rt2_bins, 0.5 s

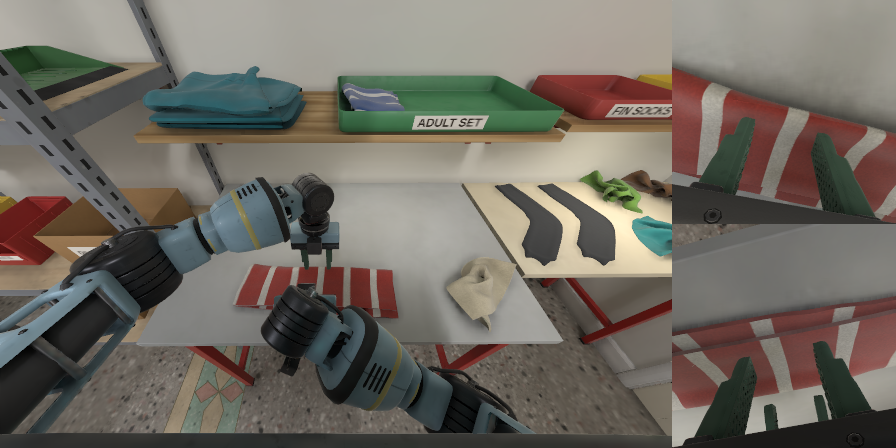R 427 56 808, 51 0 -86, 0 100 0, 46. L 532 48 808, -14 0 -99, 1 -100 0, 46. Base. Head 0 46. Camera 200 0 1299, 70 0 -72, 0 -100 0

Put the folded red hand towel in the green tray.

0 130 128 111 128 128 128 147 124 129 109 128 128 128 148 128 128 128 128 128
